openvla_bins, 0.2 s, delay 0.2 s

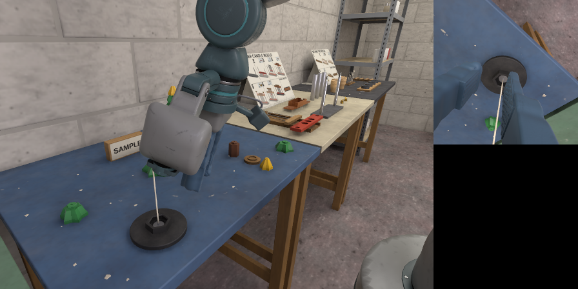R -39 59 411, -24 87 43, -28 37 -89, 30. Camera 1125, 1 -92 -38

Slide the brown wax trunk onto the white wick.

138 118 159 132 144 140 130
